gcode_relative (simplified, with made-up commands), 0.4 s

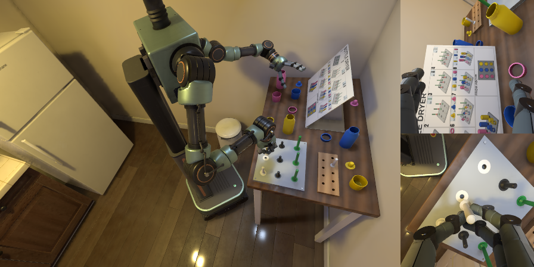R 295 -317 111, 15 5 -99, 99 -3 15, 0, tips 0 -8 144, 12 12 147, -12 -1 142. L 640 -37 215, 16 -89 -44, -35 36 -87, 126, tips 0 75 145, 12 -74 147, -12 -74 147. Base. Camera -36 -754 994, 7 63 -77, 90 -37 -23

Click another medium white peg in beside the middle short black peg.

T1 G91 G1 X-1.1 Y4.3 Z-20.0
